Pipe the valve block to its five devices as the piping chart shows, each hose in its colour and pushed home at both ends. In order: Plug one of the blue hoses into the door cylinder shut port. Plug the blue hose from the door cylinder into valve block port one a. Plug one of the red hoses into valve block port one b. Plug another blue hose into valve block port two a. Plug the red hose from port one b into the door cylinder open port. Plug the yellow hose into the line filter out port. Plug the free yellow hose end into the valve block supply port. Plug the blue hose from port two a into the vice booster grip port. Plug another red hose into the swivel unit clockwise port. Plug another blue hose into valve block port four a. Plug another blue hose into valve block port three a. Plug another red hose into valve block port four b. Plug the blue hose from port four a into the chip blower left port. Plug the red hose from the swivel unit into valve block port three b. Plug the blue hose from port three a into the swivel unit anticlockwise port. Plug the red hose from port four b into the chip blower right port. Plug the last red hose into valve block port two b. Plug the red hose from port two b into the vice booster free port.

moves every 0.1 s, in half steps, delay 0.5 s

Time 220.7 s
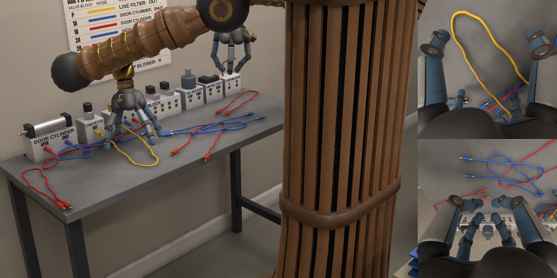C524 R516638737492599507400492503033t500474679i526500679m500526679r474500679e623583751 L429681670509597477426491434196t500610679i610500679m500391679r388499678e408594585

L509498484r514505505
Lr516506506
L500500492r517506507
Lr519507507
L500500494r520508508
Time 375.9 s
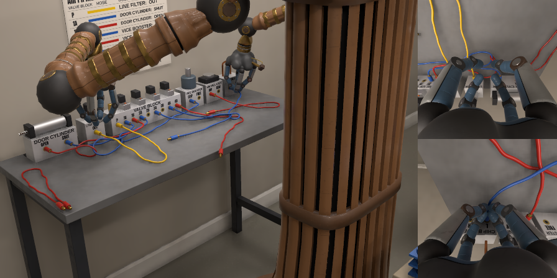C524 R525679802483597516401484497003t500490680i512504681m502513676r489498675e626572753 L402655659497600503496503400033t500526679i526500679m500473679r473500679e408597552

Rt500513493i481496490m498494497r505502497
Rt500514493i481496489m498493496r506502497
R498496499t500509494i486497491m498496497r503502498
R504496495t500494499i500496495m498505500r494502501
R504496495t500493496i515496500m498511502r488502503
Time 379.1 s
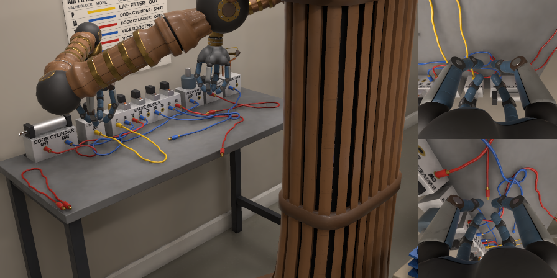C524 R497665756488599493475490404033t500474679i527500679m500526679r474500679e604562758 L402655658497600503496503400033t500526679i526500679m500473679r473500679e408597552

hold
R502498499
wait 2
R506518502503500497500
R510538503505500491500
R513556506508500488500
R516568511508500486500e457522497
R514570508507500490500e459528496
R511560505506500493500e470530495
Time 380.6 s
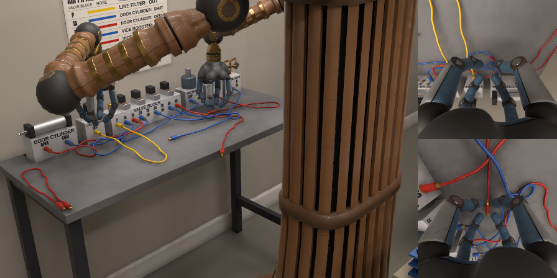C524 R500683758499600499476499403033t500474679i527500679m500526679r474500679e597568757 L402655659497600503496503400033t500526679i526500679m500473679r473500679e408597552

R502506499m500501501
Rt500502501i498501501m500498501r502500501
Rt500504500i496500500m500496500r504500500
Rt500505500i495500500m500495500r505500500
R502508499t500505500i495500500m500495500r505500500
Rt500504500i496500500m500501500r499500500
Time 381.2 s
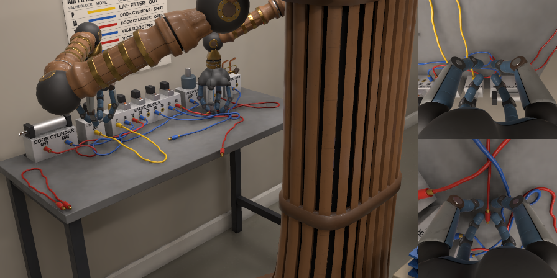C524 R500688759500600500476500403032t500474678i526500678m500525678r474500679e595572756 L402655658497600503496503400033t500526679i526500679m500473679r473500679e408597552

Rt500504500i495500500r499500500
Rt500505500i495500500
Ri496500500
Rt500504500i496500500
Rt500504500i496500500
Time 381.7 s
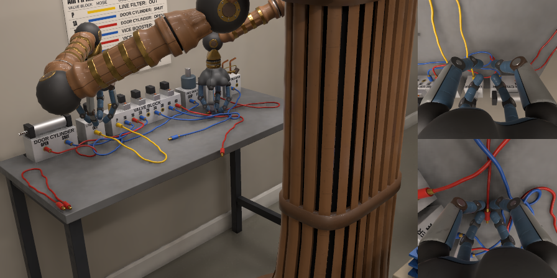C524 R500687759500600500476500403021t500480679i521500679m501521679r479499679e595572756 L402655658497600503496503400033t500526679i526500679m500473679r473500679e408597552

Rt500505500i495499500
Rt500505500i497499500
Rt500506499i500499499
Rt500507499i500498499
R500508492t500511493i483497491m500486493r514500493
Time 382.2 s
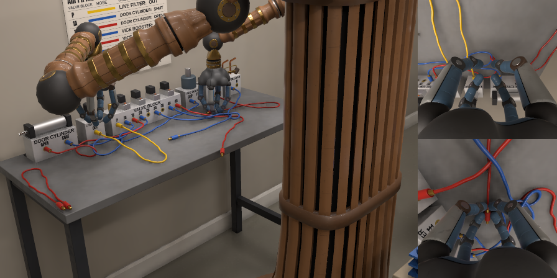C524 R500687759500600501476501403017t500486679i515501679m500523679r477500679e595572756 L402655658497600503496503400033t500526679i526500679m500473679r473500679e408597552

R500498492t500520486i469497480m500471483r529500483
R500484494t500528479i458496469m499462474r536500474
R501466498t500526482i462496472m497470479r528502480
R502456499t500522485i466495475m498477484r523502484
R503458497t500516489i473495482m498483489r516502490e499474504
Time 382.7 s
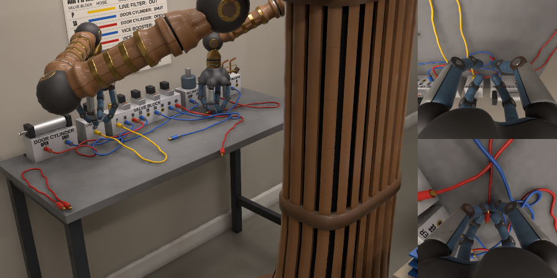C524 R500687760500600501476501403013t500491680i515503679m500523679r478500679e595571756 L402655658497600503496503400033t500526679i526500679m500473679r473500679e408597552

R502468499t500511493i480495488m498491495r509501495
R502482501
Rr509501495
R502498499
hold
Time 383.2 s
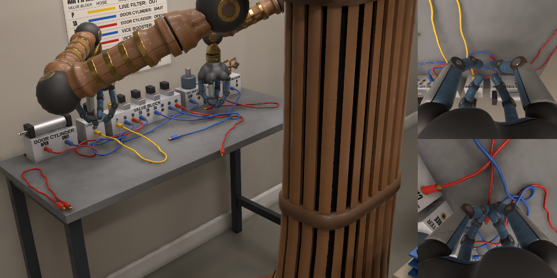C524 R500680758500600500476500403000t500494678i512505678m502514674r488499674e596568757 L402655658497600503496503400033t500526679i526500679m500473679r473500679e408597552

R501496496
R492492485497504503500
R481486473495510509500
R470482460494520513500
R461480449493528515500
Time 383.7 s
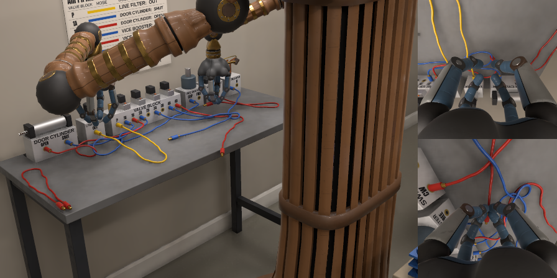C524 R500677759500600500476500403002t500493678i512505679m502514675r487499674e597565757 L402655659497600503496503400033t500526679i526500679m500473679r473500679e408597552

R460484444494534513500t500513492i478495486m498488493r511501493e492516498
R460486444497538511500t500516490i474495483m498484490r515501491e486514498
R462492445497542510500t500518488i470495480m498481487r518501488e482518497
R466496448498544508500t500521485i467495476m498477484r522501485
R468498453500544506500t500523483i464495472m498474481r525501482
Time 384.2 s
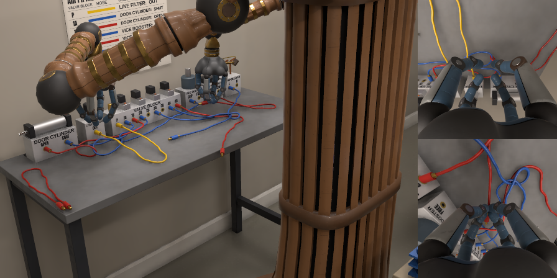C524 R495674752493600497466495406002t500493678i512505679m502514675r487499674e598566757 L402655658497600503496503400033t500526679i526500679m500473679r473500679e408597552

R470498455501544504500t500525481i461495469m498471478r528502479
R469498457499546504500
R470500460501548504500e461528490
R472502460501548504500e459526490
R474504463503548505500e460530488
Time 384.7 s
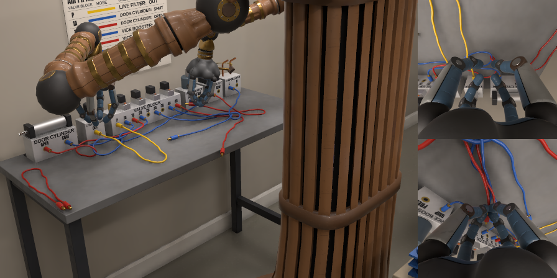C524 R484672737483599499433488426000t500494678i512505679m502514675r488498674e595571756 L402655658497600503496503400033t500526679i526500679m500473679r473500679e408597552

R475506472503550505500e458534485
R473510477503548505500i461496469
R468516495500542500500
R461518511495534496500
R457516525492520493500t500522484i464496473m498476482r524501483
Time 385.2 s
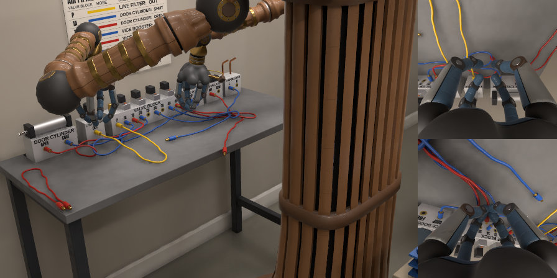C524 R475672727481598508408485463000t500494677i512504679m502514675r488498674e586578754 L402655658497600503496503400033t500526679i526500679m500473679r473500679e408597552

R461514532492510491500t500524482i461496469m498472479r527501480
R470508531493504494500e462500488
R481506521495500496500e475498493
R493502510e485498495
hold
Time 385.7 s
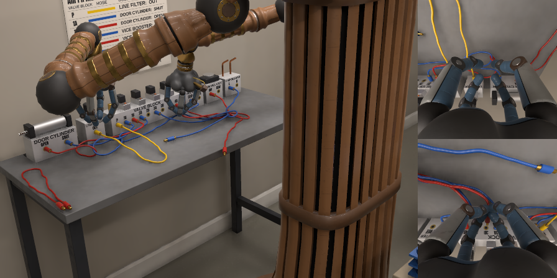C524 R466677726486598514401486500000t500494677i512504679m503513674r488499674e574586750 L402655658497600503496503400033t500526679i526500679m500473679r473500679e408597552

hold
hold
hold
hold
R502500501
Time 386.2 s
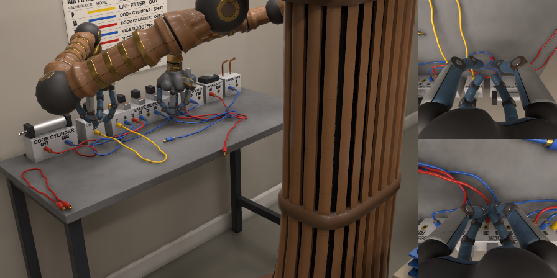C524 R460679731492599509400491503000t500494677i512504679m503513674r488499674e565587747 L402655658497600503496503400033t500526679i526500679m500473679r473500679e408597552

hold
R504498501
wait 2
R498496506497500497500t500520486i467496476m497479485r521501485
R495494511495500496500t500514491i475496484m497486491r514501492
R492494512495500496500t500512492i478496486m497490493r510501494
R495496511497502497500t500515491i474496483m498486491r514501492
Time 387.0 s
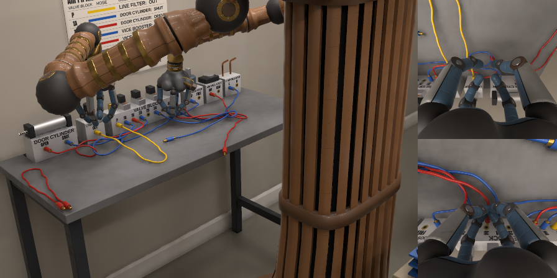C524 R460679732491599509400491503000t500494677i512504679m503513674r488499674e566587747 L402655658497600503496503400033t500526679i526500679m500473679r473500679e408597552

R493498508t500517488i470496479m498482488r518501488
R494502507t500520486i467496476m498478485r521501485
R496504505t500522484i463496472m498475482r525501482
R498504508t500525482i460496469m497472479r528501480
R496506507
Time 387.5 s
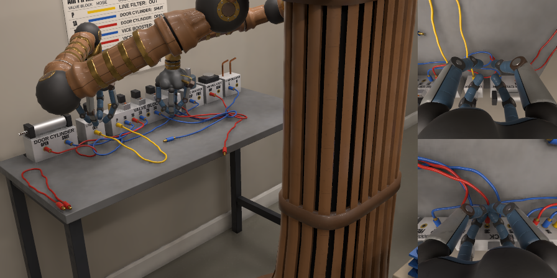C524 R458678734495600506400494504000t500494678i512504679m502513675r488499674e563586747 L402655658497600503496503400033t500526679i526500679m500473679r473500679e408597552

R496506505
R496500505r528501479
R498496506
R498494506
R498494506
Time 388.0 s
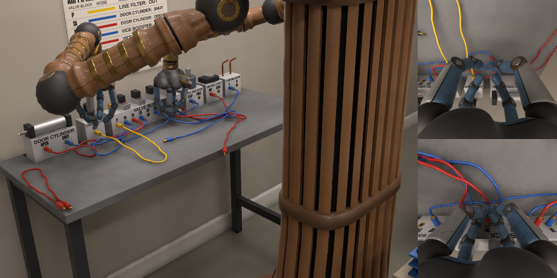C524 R457680736495600506400494504000t500495677i512504679m503513674r488499674e562586746 L402655658497600503496503400033t500526679i526500679m500473679r473500679e408597552

Ri460496468m497472479
hold
hold
hold
R503500503510500509500t500497502i499496500m497503505r491501505
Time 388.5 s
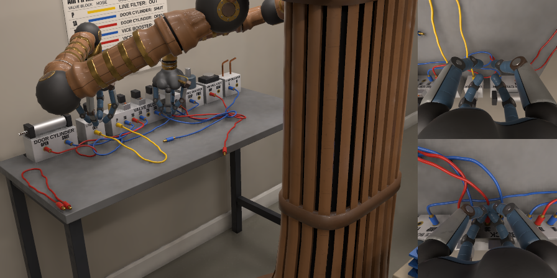C524 R456680737495600506400495504000t500495678i512504679m503513674r488499674e561587746 L402655658497600503496503400033t500526679i526500679m500473679r473500679e408597552

R503500503516500515500e520500508
R501498502513500512500t500498501m497501503
R501500504507500506500t500504498i491498496m497499500r501501500
R498500508t500516491i476499485m497484490r519500490
R495500509t500525483i463499473m496472479r532500479
R492498512t500529479i458499466m496467473r534501474
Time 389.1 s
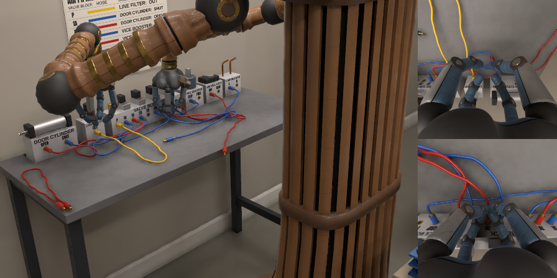C524 R455680738492599508400492503000t500494678i513504680m503513675r487499675e562587746 L402655658497600503496503400033t500526679i526500679m500473679r473500679e408597552

R492496514m496467474
R491496516
R491496516m495468475
R491496516
hold
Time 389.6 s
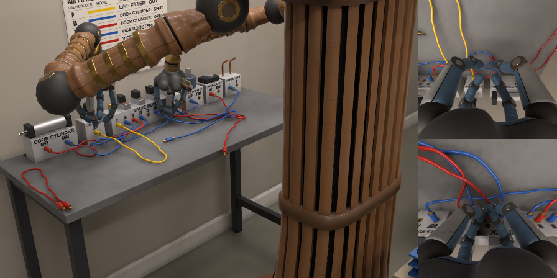C524 R455680738487598514401487502000t500493679i513501680m504511676r485497677e564586747 L402655658497600503496503400033t500526679i526500679m500473679r473500679e408597552

hold
R494494513
R496490513
R493492515
R495496511r529503478
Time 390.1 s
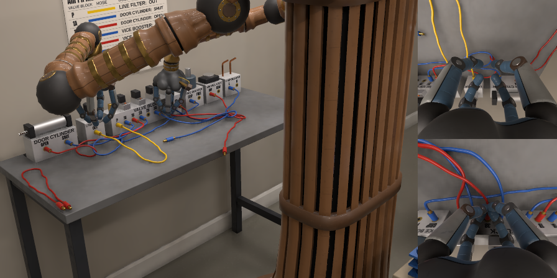C524 R454680739488598513401487502000t500493679i512500680m505510676r486496676e563586746 L402655658497600503496503400033t500526679i526500679m500473679r473500679e408597552

R494496513
Rt500499500i498499499m496505503r498503504
hold
Rt500501500r499504503
R497500511t500509496i488502494m495497499r506503497
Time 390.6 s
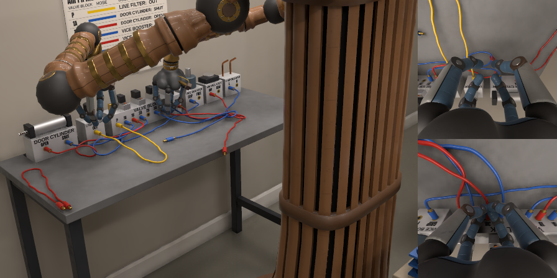C524 R454679739488598513401487502000t500493679i512501680m504510676r488497675e563586747 L402655658497600503496503400033t500526679i526500679m500473679r473500679e408597553

Rt500520488i472502483m494483489r522502486
R500500508t500524484i466502477m496477484r528502480
R504500501t500514489i477502484m496486490r519503486
R508500494t500497496i498502494m496503499r501503496
R508500494t500485501i512502499m496515503r489503501
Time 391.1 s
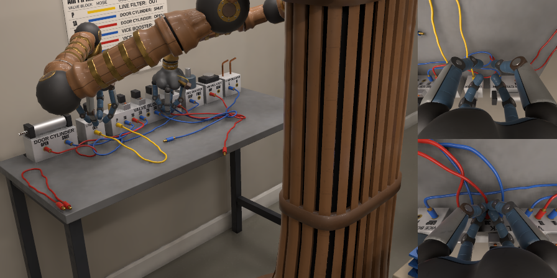C524 R453678740487598513401487502002t500489681i515498681m506511676r485498679e563586747 L402655658497600503496503400033t500526679i526500679m500473679r473500679e408597552

R508496494t500484502i514502500m496517504r487502502
R511478493499500498500t500485502i513501502m496515505r487502503e497486503
R515460486493500494500t500494500i506500501m498506502r495500501e494474507
R524454470487494488500m499501500
R532460457482486482500t500501500
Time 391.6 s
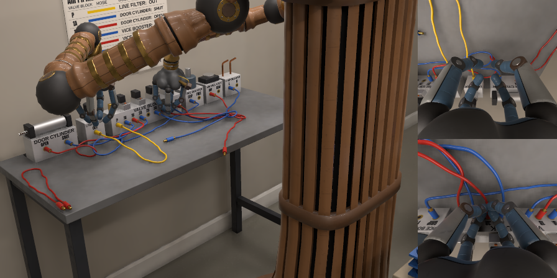C524 R454678740487598514401486503000t500491677i513498679m505511675r486498677e564586747 L402655658497600503496503400033t500526679i526500679m500473679r473500679e408597552

R524470449486470485500r501500500
R512482441492454491500
R506488439499446498500e480488496
R503490442500446500500e484486497
R500492444501446502500e486488498
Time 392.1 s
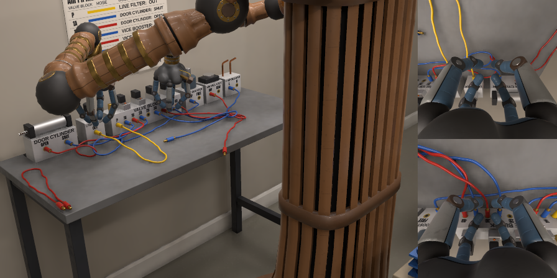C524 R457672736491599509400491502034t500473679i526500679m500527679r473500679e564582748 L402655658497600503496503400033t500526679i526500679m500473679r473500679e408597552

R500494444501446504500
R500496444498444506500
R502496446498444506500
R501496448498446506500e487494496
R499496448498446506500e483492495
